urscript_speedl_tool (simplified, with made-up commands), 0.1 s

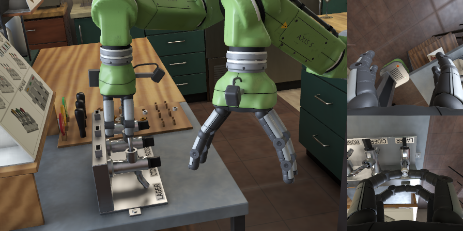R -136 349 770, -10 100 -1, 17 0 -99, 9, tips 19 -12 130, 18 13 130, -18 6 129, -18 -6 130. L 84 333 587, -8 98 -18, -92 0 39, 126, tips 18 74 147, 18 -74 147, -18 -74 147, -18 74 147. Base. Camera 501, -3 38 92, 100 7 0

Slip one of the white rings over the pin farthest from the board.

right: speedl(in_tool([0.010, 0.002, 0.112, 0.00, 0.00, 0.00]), a=5)
right: rq_move(255)
right: set_thumb([0.000, 0.000, 0.000])
right: set_index([0.000, 0.000, 0.000])
right: set_middle([0.000, 0.000, 0.000])
right: set_ring([0.000, 0.000, 0.000])
left: speedl(in_tool([0.000, 0.000, 0.000, 0.00, 0.00, 0.00]), a=5)
left: rq_move(0)
left: set_thumb([0.000, 0.000, 0.000])
left: set_index([0.000, 0.000, 0.000])
left: set_middle([0.000, 0.000, 0.000])
left: set_ring([0.000, 0.000, 0.000])
set_base([0.000, 0.000, 0.00])
